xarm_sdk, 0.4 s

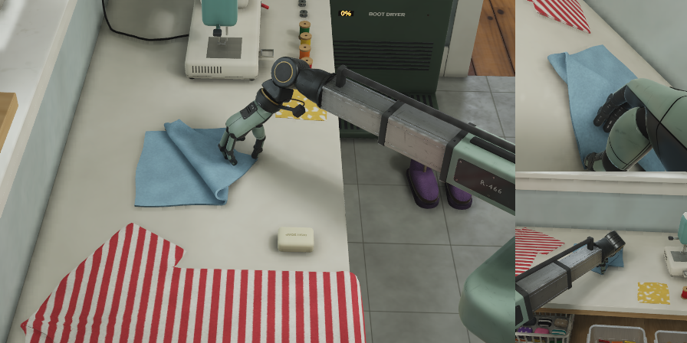R 750 195 18, 1 2 -100, 43 90 2, 37, tips 15 21 125, 24 73 125, 6 73 126, -10 40 66. Camera -362 1233 1319, 54 -52 -66, -69 -72 1
arm.set_servo_cartesian([750.3, 195.1, 17.7, 178.9, 0.1, 154.4])
arm.set_gripper_position(326)
arm.move_thumb(14.6, 21.0, 124.5)
arm.move_index(23.9, 72.7, 125.3)
arm.move_middle(6.2, 73.1, 125.5)
arm.move_ring(-10.0, 40.0, 66.2)

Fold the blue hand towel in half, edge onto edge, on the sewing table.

arm.set_servo_cartesian([751.2, 197.1, 15.7, 178.8, 0.1, 154.4])
arm.set_gripper_position(238)
arm.move_thumb(14.7, 26.1, 124.4)
arm.move_index(23.9, 67.6, 125.3)
arm.move_middle(6.2, 67.3, 125.4)
arm.move_ring(-10.0, 40.0, 66.3)
